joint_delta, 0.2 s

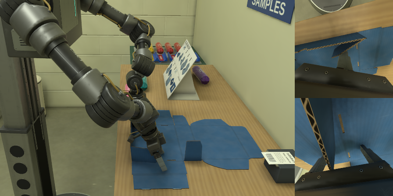R joints 47 24 -94 82 -34 -49 118, 503 -145 18, 40 4 -92, -9 100 0, 100. L joints 60 12 -108 94 -67 -39 150, 398 89 64, 14 1 -99, 34 94 6, 0. Torso joints 939. Base. Camera 456 -1122 757, -2 90 -43, 100 3 3

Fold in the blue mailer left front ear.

R496496489485525505488501 L514542498501529519450501
